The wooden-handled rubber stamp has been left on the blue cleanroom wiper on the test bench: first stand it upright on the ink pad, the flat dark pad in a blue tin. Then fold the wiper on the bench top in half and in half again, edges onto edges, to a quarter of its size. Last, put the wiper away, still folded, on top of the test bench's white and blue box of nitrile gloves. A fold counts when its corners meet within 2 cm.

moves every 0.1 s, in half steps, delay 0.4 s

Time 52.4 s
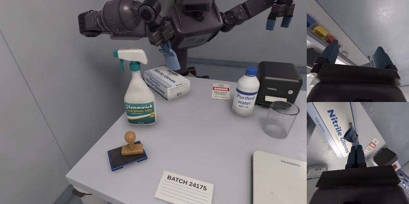C533 R514561442535591521579459546003e425534477 L661560498500600500594500535094e703520573

R502544501
R488540493499500502500
R477538487498500503500 L500500500
R474536485497500505500
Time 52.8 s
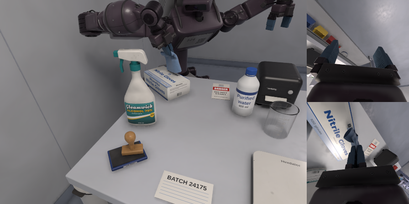C533 R517567444535591521579459546003e425534477 L661560498500600500594500535094e703520573

R472534484
R474530485498500503500
R473528487498500503500
R475526488498500503500
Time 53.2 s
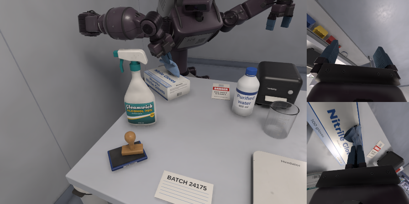C533 R513575442533592520580462546003e424534479 L661560498500600500594500535094e703520573

R476528486498500503500
R476528486498500503500
R476526486
R484516491
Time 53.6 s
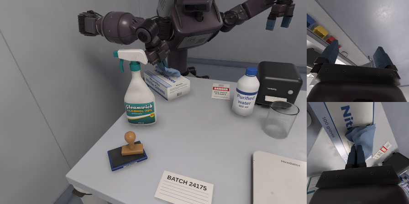C533 R508581439531593519581464546003e423534482 L661560498500600500594500535094e703520573

R495504497499500502515
R503498502
R507494504
R502478501e496506502
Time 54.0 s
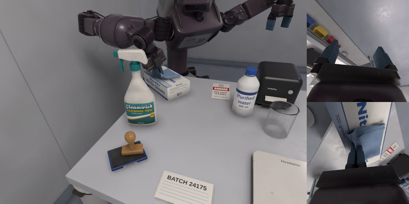C533 R503586436530594518581465547003e423534483 L661560498500600500594500535094e703520573

R493464496499500502493e494508506
R488472493490502517500
R488494493482502531491
R493514496483500529500
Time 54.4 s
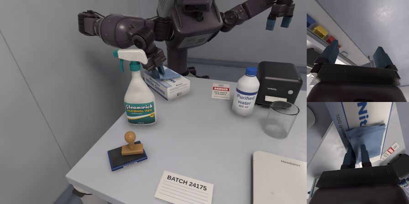C533 R504585436529594517582466547018e423534483 L661560498500600500594500535094e703520573

R495524497488498521500
R495528497
R497528498498500503500
R498518499
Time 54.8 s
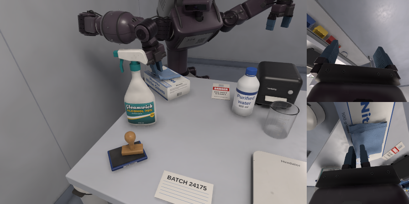C533 R501582435514599508586484549008e423534481 L661560498500600500594500535094e704520573

R500506500
hold
hold
R498478499
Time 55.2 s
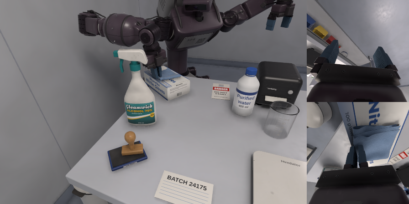C533 R501587435509599505586489550008e424534480 L661560498500600500594500535094e703520573

R498456499
R498446499
R497450498
R497470498
hold
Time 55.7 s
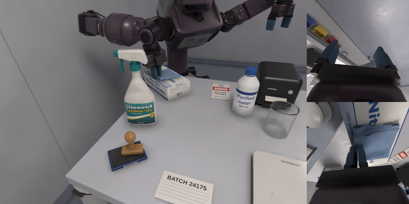C533 R500583435509599505586490550008e424533480 L661560498500600500594500535094e703520573

hold
R500500500
R500494500500500500511
R492466498498500503500
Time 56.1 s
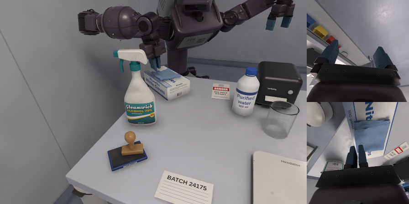C533 R500576434509599505586490550008e424533481 L661560498500600500594500535094e703520573

R482438495496500507521e499508497
R479422493495500509500
R479422493495500509527
R477422492497500510500
R478428494498500508500
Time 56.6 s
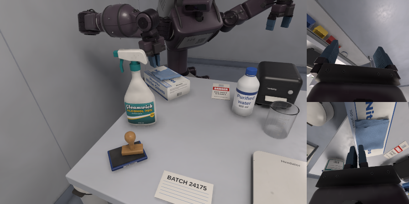C533 R498570434507600504586492550013e424534481 L661560498500600500594500535094e703520573

R487454495
R497484498499500502500
hold
hold
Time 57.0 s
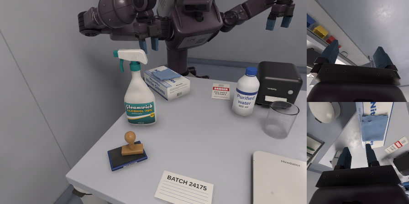C533 R494553432501600501587499550040e425533478 L661560498500600500594500535094e703520573

hold
hold
hold
hold
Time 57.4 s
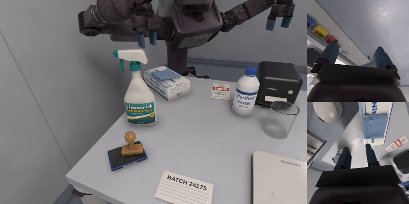C533 R493551432500600500587500550040e425533478 L661560498500600500594500535094e703520573

hold
hold
hold
hold
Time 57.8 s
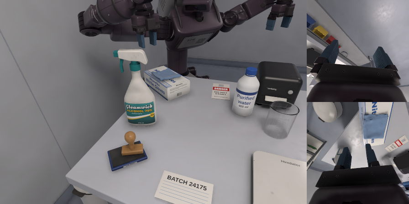C533 R493551432500600500587500550040e425533478 L661560498500600500594500535094e703520573

hold
hold
hold
hold
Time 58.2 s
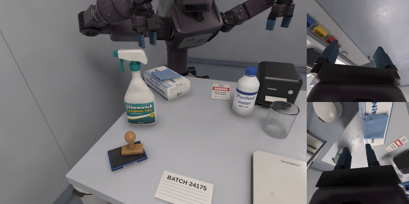C533 R493551432500600500587500550040e425533478 L661560498500600500594500535094e703520573

done
